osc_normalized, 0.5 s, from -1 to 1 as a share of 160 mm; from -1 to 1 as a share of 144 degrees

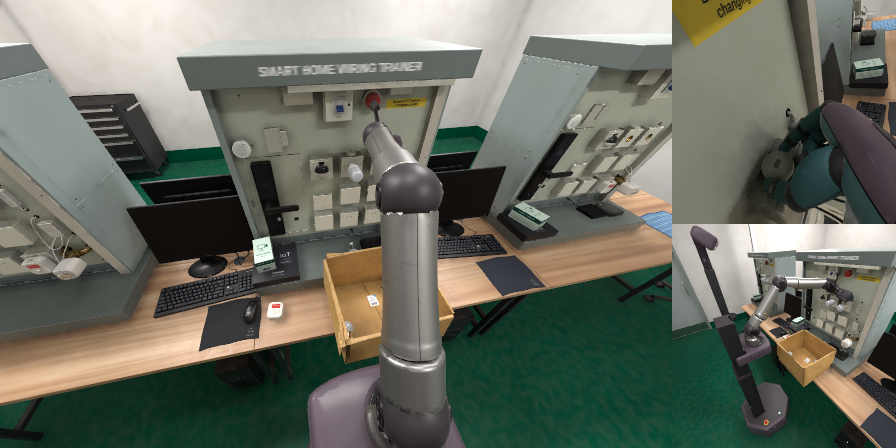R 800 -205 572, 76 5 -65, 7 -100 0, 18, tips 15 22 125, 15 67 126, 7 44 66, -10 42 59, -21 41 53. Base. Head -12 43. Camera 24 137 950, 71 -15 -68, -20 -98 0

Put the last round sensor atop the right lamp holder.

[0.001, 0.002, 0.006, 0.000, 0.000, 0.000, 0.39, -0.001, -0.095, 0.009, -0.004, 0.111, 0.012, 0.000, -0.003, 0.016, 0.006, -0.001, 0.007, -0.001, -0.007, 0.003, 0.000, 0.000, 0.000, 0.000, 0.000]
